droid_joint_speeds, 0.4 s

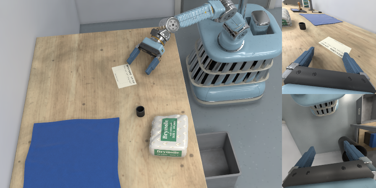R joints -46 32 -7 53 -12 107 37, 451 19 899, 0 0 -100, 0 100 0, 94. L joints 27 21 4 57 -58 30 -141, 628 674 919, 65 67 -36, 70 -71 -3, 94. Torso joints 250. Camera 648 1740 1971, -1 -65 -76, -100 8 -5

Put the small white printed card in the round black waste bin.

[0.00, 0.00, 0.00, 0.00, 0.00, 0.00, 0.00, 0.00, 0.00, -0.09, -0.03, 0.14, -0.03, -0.04, 0.06, 0.00, 0.000]
